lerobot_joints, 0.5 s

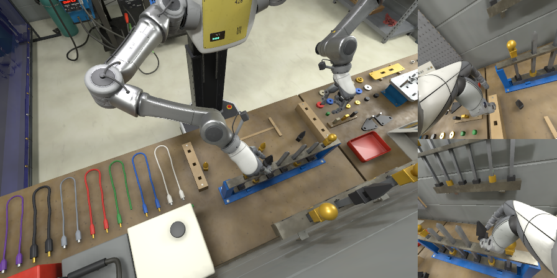R joints 70 64 -77 111 50 -31 101, 712 -118 1078, 2 68 -73, 100 -5 -2, 14, tips 15 29 134, 17 70 135, 7 48 74, -11 44 65. L joints 85 82 -104 135 37 -58 109, 580 279 1024, 3 -14 -99, -97 -24 0, 24, tips 14 -23 134, 16 -78 135, 7 -47 80, -11 -43 71. Torso joints 763. Base. Camera 879 -390 1727, -44 18 -88, 38 92 0
{"right_j1.pos": 70.2, "right_j2.pos": 64.4, "right_j3.pos": -77.1, "right_j4.pos": 110.7, "right_j5.pos": 50.2, "right_j6.pos": -30.9, "right_j7.pos": 101.5, "right_grip.pos": 13, "right_thumb_x.pos": 15.0, "right_thumb_y.pos": 28.9, "right_thumb_z.pos": 134.0, "right_index_x.pos": 17.0, "right_index_y.pos": 70.2, "right_index_z.pos": 135.3, "right_middle_x.pos": 7.2, "right_middle_y.pos": 47.5, "right_middle_z.pos": 73.6, "right_ring_x.pos": -10.6, "right_ring_y.pos": 44.5, "right_ring_z.pos": 65.4, "left_j1.pos": 84.7, "left_j2.pos": 82.5, "left_j3.pos": -104.4, "left_j4.pos": 135.1, "left_j5.pos": 36.8, "left_j6.pos": -57.9, "left_j7.pos": 109.4, "left_grip.pos": 23, "left_thumb_x.pos": 14.0, "left_thumb_y.pos": -22.9, "left_thumb_z.pos": 133.9, "left_index_x.pos": 16.4, "left_index_y.pos": -78.4, "left_index_z.pos": 135.4, "left_middle_x.pos": 7.0, "left_middle_y.pos": -46.8, "left_middle_z.pos": 80.1, "left_ring_x.pos": -10.8, "left_ring_y.pos": -43.1, "left_ring_z.pos": 71.0, "t1.pos": 763.3, "forward.pos": 0.0, "left.pos": 0.0, "turn_left.pos": 0.0}

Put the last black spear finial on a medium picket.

{"right_j1.pos": 76.4, "right_j2.pos": 72.2, "right_j3.pos": -78.9, "right_j4.pos": 112.6, "right_j5.pos": 63.9, "right_j6.pos": -29.4, "right_j7.pos": 92.2, "right_grip.pos": 19, "right_thumb_x.pos": 14.6, "right_thumb_y.pos": 25.3, "right_thumb_z.pos": 134.0, "right_index_x.pos": 16.0, "right_index_y.pos": 76.2, "right_index_z.pos": 135.3, "right_middle_x.pos": 7.0, "right_middle_y.pos": 46.3, "right_middle_z.pos": 80.2, "right_ring_x.pos": -10.6, "right_ring_y.pos": 43.2, "right_ring_z.pos": 70.8, "left_j1.pos": 72.0, "left_j2.pos": 71.0, "left_j3.pos": -104.0, "left_j4.pos": 129.9, "left_j5.pos": 20.7, "left_j6.pos": -63.7, "left_j7.pos": 130.2, "left_grip.pos": 23, "left_thumb_x.pos": 13.9, "left_thumb_y.pos": -22.9, "left_thumb_z.pos": 133.9, "left_index_x.pos": 16.4, "left_index_y.pos": -78.5, "left_index_z.pos": 135.4, "left_middle_x.pos": 6.2, "left_middle_y.pos": -46.8, "left_middle_z.pos": 80.3, "left_ring_x.pos": -10.7, "left_ring_y.pos": -43.0, "left_ring_z.pos": 71.0, "t1.pos": 763.7, "forward.pos": 0.0, "left.pos": -0.1, "turn_left.pos": 0.0}
